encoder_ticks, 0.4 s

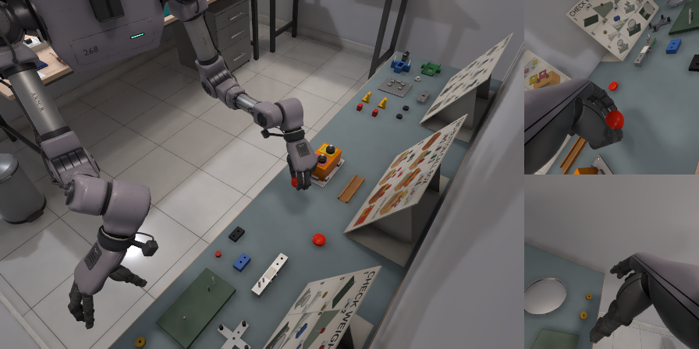R joints 28 1 97 141 111 -110, 562 -289 1039, 11 -1 -99, 5 -100 2, 96, tips 15 -12 123, 26 105 124, 5 106 125, -16 106 122, -40 102 103. L joints -4 12 106 19 -66 -12, 459 303 893, 0 0 -100, -97 26 0, 31, tips 14 -24 124, 23 -70 126, 5 -70 125, -12 -41 58, -27 -38 54. Torso joints 576. Base. Camera 988 -228 1720, -55 41 -73, 62 79 -2
2366,2063,3157,3647,3313,791,96,15,-12,123,26,105,124,5,106,125,-16,106,122,-40,102,103,2004,2184,3257,2269,1301,1908,31,14,-24,124,23,-70,126,5,-70,125,-12,-41,58,-27,-38,54,576,0,0,2048

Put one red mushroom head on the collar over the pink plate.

2366,2063,3157,3646,3312,791,96,15,-12,123,26,105,124,5,106,125,-16,106,122,-40,102,103,1928,2456,3285,2481,1389,1995,17,18,-54,113,22,-54,121,5,-54,119,-12,-42,57,-27,-39,52,576,0,0,2048
